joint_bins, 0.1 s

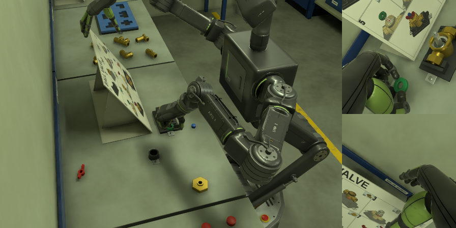R joints 120 30 -74 69 -100 99 -143, 560 -185 333, 0 0 -100, 100 0 0, 96, tips 15 -12 123, 21 106 124, 4 106 125, -13 107 122, -28 104 102. L joints 96 55 -80 133 75 -73 48, 393 117 79, 0 0 -100, -84 54 0, 13, tips 17 -26 107, 18 -65 109, 6 -45 64, -10 -42 58, -22 -41 53. Torso joints 307. Base. Camera 630 980 928, -20 -73 -66, -96 28 -1

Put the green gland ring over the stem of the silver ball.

128 128 128 128 128 128 128 255 128 128 128 128 128 128 128 128 128 128 128 128 128 128 128 133 109 130 123 129 119 143 0 128 128 128 128 128 128 128 128 128 128 128 128 128 128 128 128 128 128 128
